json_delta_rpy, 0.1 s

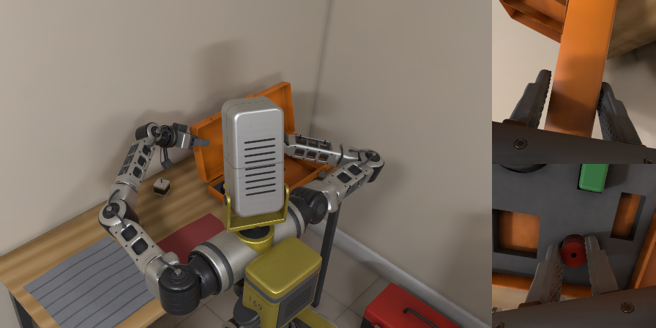R 294 -318 37, 11 5 -99, 42 -91 0, 24. L 498 -212 174, -7 -88 -47, 97 6 -25, 46. Base. Camera -605 719 1208, 55 -57 -61, -69 -72 6

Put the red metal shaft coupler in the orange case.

{"right": {"grip": 0.32}}
